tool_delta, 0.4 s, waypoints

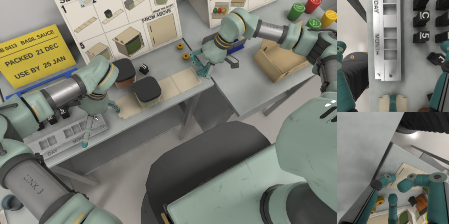R 157 772 499, -36 91 -20, -80 -41 -44, 9, tips 0 0 147, 16 10 109, -17 10 108. L -236 743 284, -34 92 -18, -82 -19 54, 142, tips 0 104 131, 90 -52 133, -88 -51 135. Base. Camera 785, 4 92 39, 100 -4 0

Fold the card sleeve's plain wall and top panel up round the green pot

R500500501500500500501t500499499i500500500m500500500 L503502488506490500500t500500500i500500500m494496495 B500500500
